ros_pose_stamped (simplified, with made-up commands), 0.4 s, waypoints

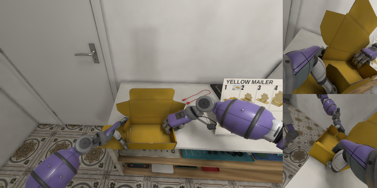R 473 -130 797, 2 4 -100, -8 100 3, 3, tips 14 42 120, 20 59 123, 5 60 123, -12 62 121. L 452 80 788, 2 -88 -47, -100 0 -6, 96, tips 13 33 110, 21 -125 111, 5 -120 116, -12 -118 114. Base. Camera 171 7 1315, 75 6 -66, 8 -100 0
right_pose: {position: {x: 0.4726, y: -0.1298, z: 0.7970}, orientation: {x: -0.040, y: 0.999, z: 0.018, w: 0.011}}
right_gripper: {position: 0.0030}
right_thumb: {thumb_x: 0.0143, thumb_y: 0.0416, thumb_z: 0.1199}
right_index: {index_x: 0.0205, index_y: 0.0593, index_z: 0.1227}
right_middle: {middle_x: 0.0045, middle_y: 0.0598, middle_z: 0.1225}
right_ring: {ring_x: -0.0123, ring_y: 0.0623, ring_z: 0.1214}
left_pose: {position: {x: 0.4516, y: 0.0799, z: 0.7877}, orientation: {x: 0.595, y: -0.618, z: 0.380, w: 0.347}}
left_gripper: {position: 0.0960}
left_thumb: {thumb_x: 0.0131, thumb_y: 0.0334, thumb_z: 0.1096}
left_index: {index_x: 0.0206, index_y: -0.1247, index_z: 0.1113}
left_middle: {middle_x: 0.0047, middle_y: -0.1205, middle_z: 0.1157}
left_ring: {ring_x: -0.0123, ring_y: -0.1185, ring_z: 0.1144}
base: {forward: 0.0000, left: 0.0000, turn_left: 0.000}

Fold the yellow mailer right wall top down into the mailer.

right_pose: {position: {x: 0.4712, y: -0.1295, z: 0.7890}, orientation: {x: -0.043, y: 0.999, z: 0.018, w: 0.007}}
right_gripper: {position: 0.0000}
right_thumb: {thumb_x: 0.0192, thumb_y: 0.0659, thumb_z: 0.1077}
right_index: {index_x: 0.0200, index_y: 0.0426, index_z: 0.1157}
right_middle: {middle_x: 0.0047, middle_y: 0.0511, middle_z: 0.1189}
right_ring: {ring_x: -0.0123, ring_y: 0.0632, ring_z: 0.1214}
left_pose: {position: {x: 0.4497, y: 0.0785, z: 0.7875}, orientation: {x: 0.598, y: -0.614, z: 0.382, w: 0.345}}
left_thumb: {thumb_x: 0.0137, thumb_y: 0.0328, thumb_z: 0.1102}
left_index: {index_x: 0.0204, index_y: -0.1243, index_z: 0.1114}
left_middle: {middle_x: 0.0037, middle_y: -0.1205, middle_z: 0.1157}
left_ring: {ring_x: -0.0122, ring_y: -0.1185, ring_z: 0.1144}
base: {forward: -0.0001, left: 0.0000, turn_left: 0.000}
